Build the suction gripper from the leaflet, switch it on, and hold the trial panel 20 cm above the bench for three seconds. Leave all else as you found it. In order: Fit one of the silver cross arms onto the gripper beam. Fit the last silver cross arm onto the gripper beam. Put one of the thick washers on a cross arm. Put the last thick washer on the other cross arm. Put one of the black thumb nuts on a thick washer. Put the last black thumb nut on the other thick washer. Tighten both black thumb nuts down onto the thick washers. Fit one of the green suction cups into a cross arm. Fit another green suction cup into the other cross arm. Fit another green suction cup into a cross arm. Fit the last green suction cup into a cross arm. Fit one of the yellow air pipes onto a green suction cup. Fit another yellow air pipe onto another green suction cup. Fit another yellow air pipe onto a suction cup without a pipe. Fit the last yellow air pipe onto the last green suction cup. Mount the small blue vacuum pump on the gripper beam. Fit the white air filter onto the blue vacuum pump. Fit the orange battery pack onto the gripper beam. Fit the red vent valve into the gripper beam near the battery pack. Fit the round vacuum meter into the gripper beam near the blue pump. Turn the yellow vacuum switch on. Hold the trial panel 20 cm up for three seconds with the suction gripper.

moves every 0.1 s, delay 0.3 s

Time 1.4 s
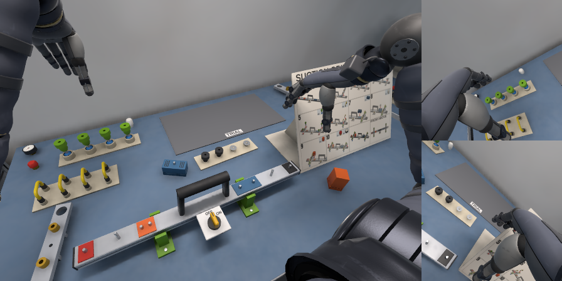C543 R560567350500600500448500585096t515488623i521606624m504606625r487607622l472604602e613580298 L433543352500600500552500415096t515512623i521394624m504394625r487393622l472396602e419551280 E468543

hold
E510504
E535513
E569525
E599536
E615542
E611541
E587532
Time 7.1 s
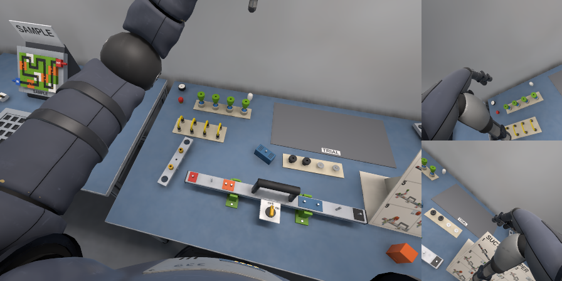C556 R622563292500600500512500599096t515488623i521606624m504606625r487607622l472604602e632575218 L523539372500600500489500401096t515512623i523394624m506394625r490460566l479461560e468547324 E506557

B496500488
B490500471
R501500497 B483501453
L503497495 B479501442
R502499493 B479501440
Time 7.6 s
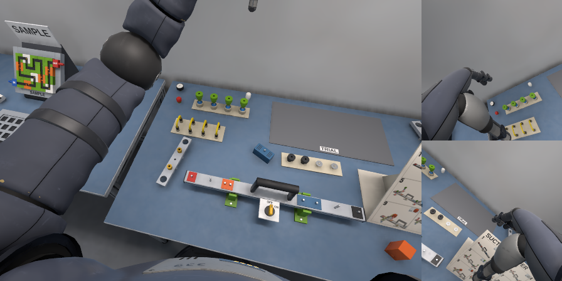C557 R622562292500600500512500599096t515488623i521606624m504606625r487607622l472604602e632575219 L523539372500600500489500401096t515512623i523394624m506394625r490460566l479461560e468547323 E506557

L501498497 B481501447
R498499502 B485501460
B492500480
R497500505 L496502504
R498500505 L496502504
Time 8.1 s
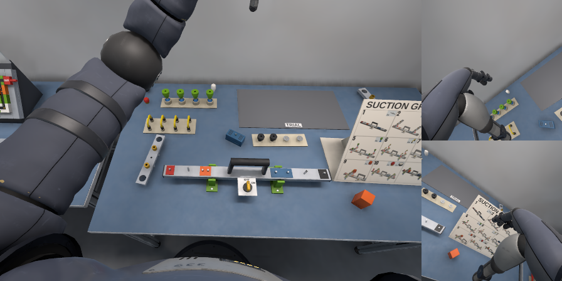C556 R622563292500600501512500599096t515488623i521606624m504606625r487607622l472604602e631575222 L524538372500600500489500401096t515512623i523394624m506394625r490460566l479461560e466547325 E506557

L498501503
hold
hold
hold
hold
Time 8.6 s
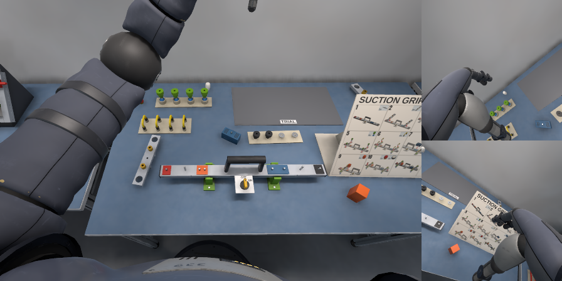C557 R622562292500600500512500599096t515488623i521606624m504606625r487607622l472604602e632575218 L523539372500600500489500401096t515512623i523394624m506394625r490460566l479461560e468547323 E506557

R499500502
R499500501
Lt500498501i500503501m500502500
L495505497t500490501i500513501m500510500e489502503
L488514495500501500500t500489501i500514501m500512500e476510505
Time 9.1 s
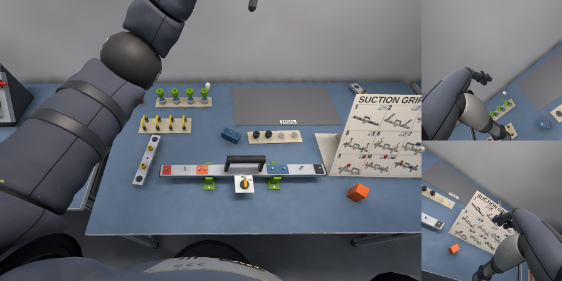C557 R622562292500600500512500599096t515488623i521606624m504606625r487607622l472604602e632575218 L523539372500600500489500401096t515512623i523394624m506394625r490460566l479461560e468547324 E506557

L479526494500504500500t500487501i501511500m500512500e463519506
L472537492500507500500t500488500i501510500m500512500e450524505
L467543489499512500500t500488500i500504500m500512500e437526501
L465545486499518500500t500496500i500504500m500505500e432522496
L464544485499521500500i500499500e433525489
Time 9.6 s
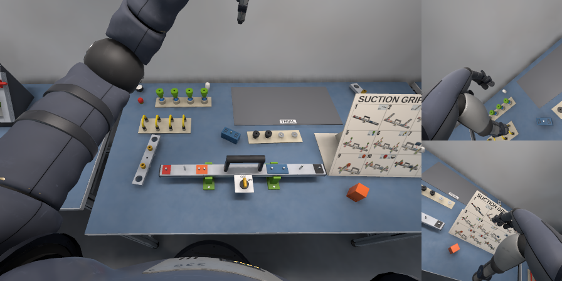C556 R622562292500600500512500599096t515488623i521606624m504606625r487607622l472604602e632575219 L517547370500600501485501401075t515498625i524410626m506408625r490460566l479461560e459551326 E506557

L464543485499523500500t500489499i500506499m500505499r500499498l500500499e441531482
L465541486499524500500t500497500i500503500m500502500r500499500l501500500e448533477
L465541487499524499500t500487499i499507500m500508499r500500499l500500499e452530473
L465542487499523499500t500504500i500499500m500499500r500500501l500500501e456530469
L465542487500523500500i500499500e461529466
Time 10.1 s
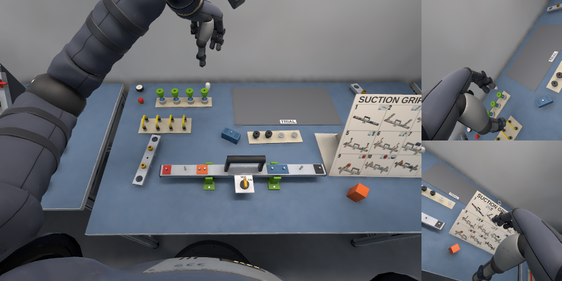C556 R622562292500600500512500599096t515488623i521606624m504606625r487607622l472604602e632575218 L499570363499600500452500412054t515486624i524417625m506418625r490460565l479461559e426565322 E506557

L466542486500523500500
L467541486500524500500
L467541488500524500500
L467542489500523500500
L468542489500523500500
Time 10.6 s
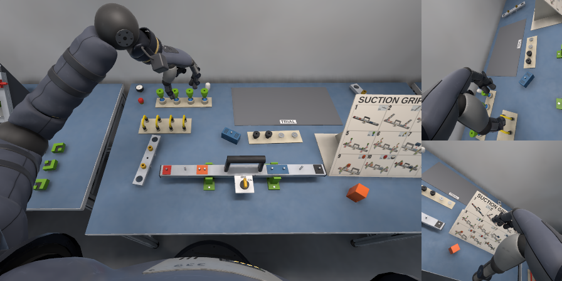C556 R622563292500600500512500599096t515488623i521606624m504606625r487607622l472604602e632575218 L480593355500600500419500441056t515488624i524418625m506418625r490460566l479461560e403580306 E506557

L470541488499523500500
L470542487499523500500
L468544486500524500500
L467547485500523500500
L467550484500520500500
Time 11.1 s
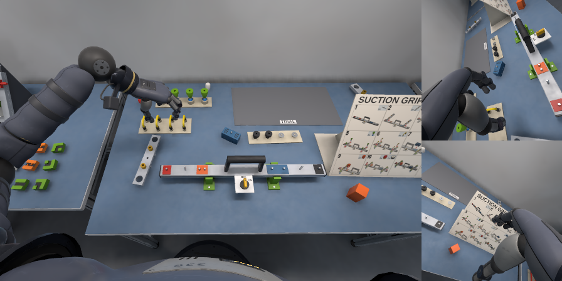C556 R622563292500600500512500599096t515488623i521606624m504606625r487607622l472604602e632575218 L463615349500600500402500480056t515489624i524418625m506418625r490460566l479461560e389584291 E506557

L468550485500515501500
L471547487500511501500
L479539492500506500500
L488529496500503500500
L495517499
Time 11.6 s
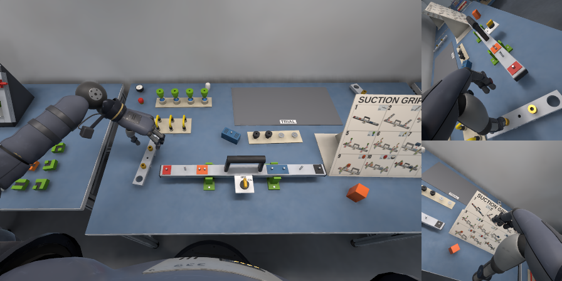C556 R622563292500600500512500599096t515488623i521606624m504606625r487607622l472604602e632575218 L446641342500600500401500515056t515489624i524418625m506418625r490460566l479461560e385587281 E506557

hold
L500501500
hold
hold
L500504500
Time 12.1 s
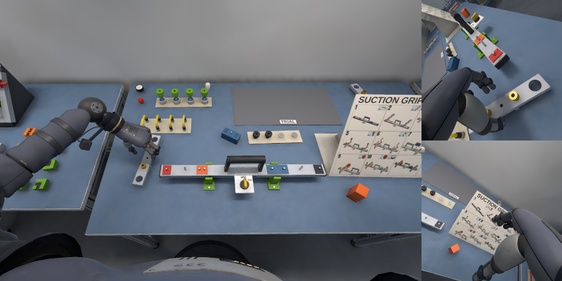C556 R622563292500600500512500599096t515488623i521606624m504606625r487607622l472604602e632575218 L441651340500600499402500519056t515489624i524418625m506418625r490460566l479461560e385590279 E506557

L500510501
L500514501501499500500
L500516502
L500515501
L501511501t500498500i500502500m500501500
L501507500t500489500i500510500m500510500
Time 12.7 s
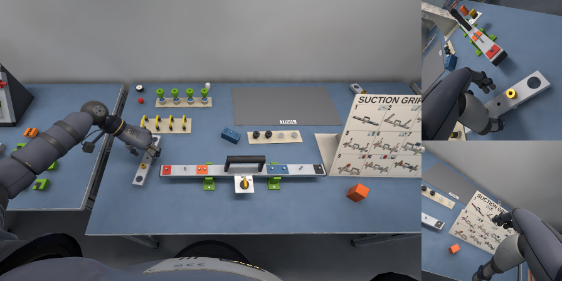C556 R622563292500600500512500599096t515488623i521606624m504606625r487607622l472604602e632575218 L441656340500600500402500518056t515489624i524418625m506418625r490460566l479461560e386592278 E506557

Lt500487500i500512500m500511500
L500501500t500489500i500512500m500511500
Lt500492500i500506500m500504500
Lt500501500i500502500m501500500
Lt501489497i499506498m500504498r500500498l500500498
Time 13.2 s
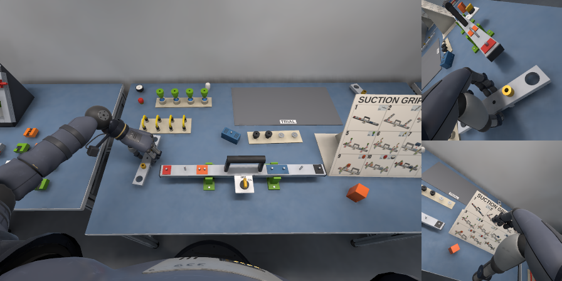C556 R622563292500600500512500599096t515488623i521606624m504606625r487607622l472604602e632575218 L442660341500600500402500518036t515478624i524428626m506427625r490460566l479461560e388594279 E506557

Lt502479494i499511497m500510497r500500497l501500497
L500493500t502473491i498514496m499512496r500500497
L501483499i498514496r500500497l501499497
L509470495500499500500t502473492i498516496m499513496r500500497
L519461490500498500500m500514496r500500497l500500498
L531459486500495500500r500500497l500500498
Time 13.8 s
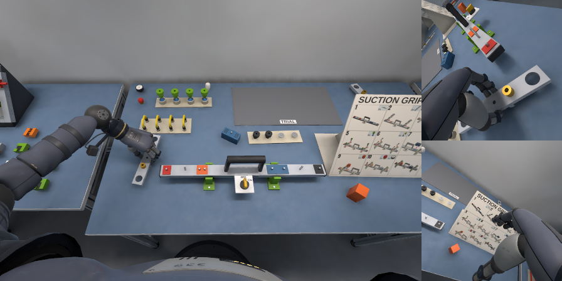C557 R622563292500600500512500599096t515488623i521606624m504606625r487607622l472604602e632575218 L442659340500600500402500518031t515475624i524430625m506430625r490460563l479461557e388593278 E506557

L541462484499493500500
L550468481499492500500t503472491r500499497l500499498
L554473477500492500500
L552483476500493499500
L547492478500495499500r500499499l500499498
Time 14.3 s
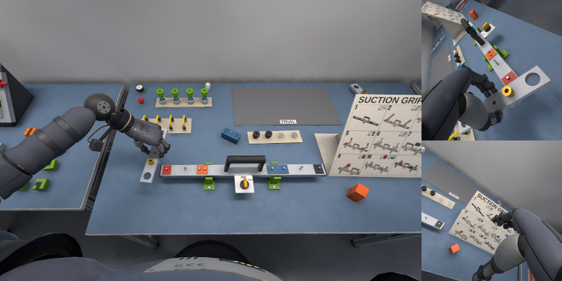C556 R622563292500600500512500599096t515488623i521606624m504606625r487607622l472604602e632575218 L456640334500600500401499510031t515476624i524431626m506431625r490460559l479460554e385590278 E506557

L533504485500497499500
L516514492
L504514497r499499499
hold
hold
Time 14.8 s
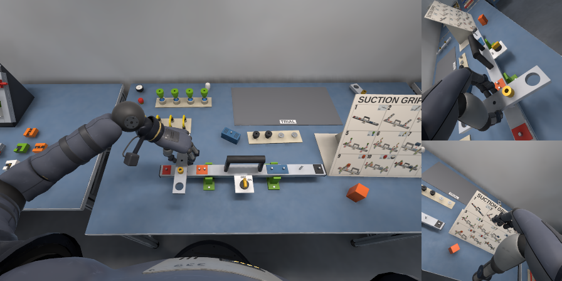C556 R622563292500600500512500599096t515488623i521606624m504606625r487607622l472604602e632575218 L479635324500600501400500501031t515476624i524431626m506431625r490458557l478458551e391596281 E506557

hold
L500502500500499500500
L500504499
L500503499
hold
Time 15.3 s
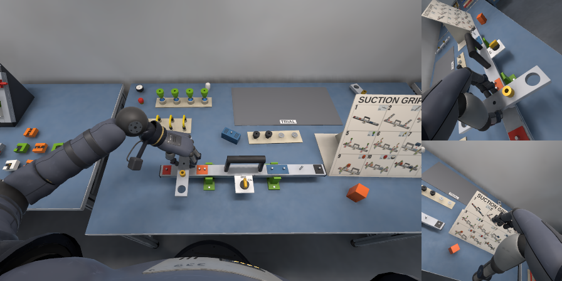C556 R622563292500600500512500599096t515488623i521606624m504606625r487607622l472604602e632575218 L480638323500600500400500501031t515476624i524431626m506431625r490458556l478458551e392597280 E506557

hold
L500499500500500501500
hold
hold
hold
